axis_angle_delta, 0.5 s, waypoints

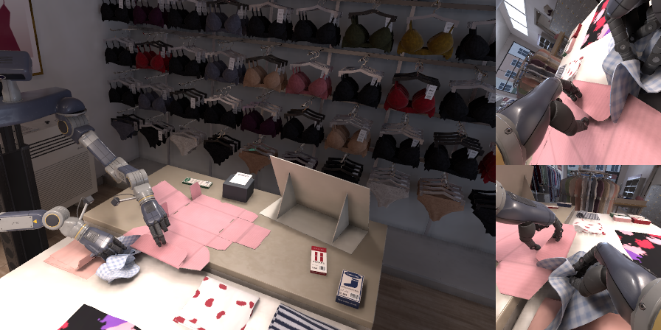R 653 -87 8, 25 53 -81, 97 -14 21, 1, tips 18 32 123, 27 49 125, 7 46 125, -10 43 56, -22 42 51. L 733 22 24, 34 10 -93, -77 60 -21, 47, tips 15 -19 123, 24 -81 125, 6 -81 125, -10 -40 65, -21 -39 59. Base. Camera 1460 -783 820, -40 82 -41, 88 46 7

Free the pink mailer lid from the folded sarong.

right position: 0.1 -0.4 -1.5; rotation: -1.00 0.01 0.00 6.8; gripper: 0.0; thumb: 0.1 2.6 -1.0; index: -0.8 -1.5 -0.7; middle: -0.3 -1.3 -0.8; ring: 0.0 0.0 0.0; little: 0.1 -0.1 0.0
left position: 0.1 0.3 -0.9; rotation: 0.68 0.58 0.45 0.5; gripper: 5.0; thumb: 0.0 0.5 0.1; index: 0.0 0.1 0.0; middle: 0.0 0.0 0.0; ring: 0.0 0.0 0.0; little: 0.0 0.0 0.0
base: 0.0 0.0 0.0
